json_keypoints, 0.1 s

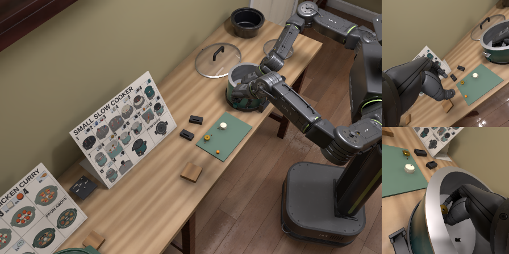R 544 -79 68, -1 16 -99, 100 8 1, 13, tips 13 22 105, 13 56 105, 6 38 59, -9 35 52, -18 34 47. L 563 199 320, -1 -1 -100, -87 49 0, 20, tips 13 -17 104, 13 -62 105, 6 -37 62, -9 -34 55, -19 -34 49. Base. Camera 569 1144 1399, 12 -59 -80, -98 -19 0
{"right": {"points": [545.4, -97.8, 187.0, 528.3, -80.3, 68.4, 560.7, -77.7, 68.6], "thumb": [12.8, 21.6, 105.1], "index": [13.2, 55.7, 104.9], "middle": [5.5, 37.6, 58.6], "ring": [-8.5, 35.2, 52.3], "little": [-18.2, 33.9, 46.8]}, "left": {"points": [563.7, 199.7, 439.7, 545.7, 208.7, 319.7, 580.3, 189.1, 319.6], "thumb": [12.9, -16.9, 104.0], "index": [13.0, -61.7, 105.3], "middle": [5.6, -36.7, 62.0], "ring": [-8.6, -34.0, 55.4], "little": [-18.6, -33.6, 49.3]}, "base": [0.0, 0.0, 0.000]}

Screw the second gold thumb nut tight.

{"right": {"points": [545.3, -97.8, 187.1, 525.7, -80.6, 68.5, 562.7, -77.6, 68.6], "thumb": [15.8, 17.6, 104.1], "index": [12.2, 60.7, 104.9], "middle": [5.5, 37.6, 57.8], "ring": [-8.5, 35.2, 52.4], "little": [-17.6, 33.9, 45.9]}, "left": {"points": [563.6, 199.5, 439.7, 545.7, 208.4, 319.7, 580.1, 188.9, 319.7], "thumb": [13.5, -16.3, 104.0], "index": [13.8, -61.3, 105.3], "middle": [5.7, -36.7, 62.1], "little": [-18.5, -33.6, 49.4]}, "base": [0.1, 0.0, 0.000]}
